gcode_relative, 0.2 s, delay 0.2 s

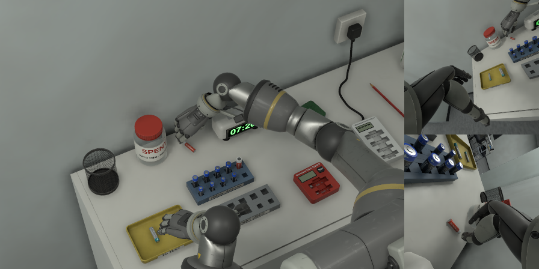R 694 -475 44, 33 -17 -93, 47 88 0, 12, tips 13 22 105, 13 56 105, 5 36 62, -8 34 55, -18 32 50. L 554 -101 212, 0 0 -100, -92 39 0, 81, tips 13 10 103, 18 -89 104, 3 -89 105, -11 -90 102, -24 -88 86. Camera 293 555 1472, 20 -58 -79, -95 -31 -1

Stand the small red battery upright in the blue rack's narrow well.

T1 G91 G1 X0.6 Y-0.4 Z-1.1 A0.0 B0.0 C0.0 S12.1
T2 G91 G1 X0.0 Y-0.1 Z0.0
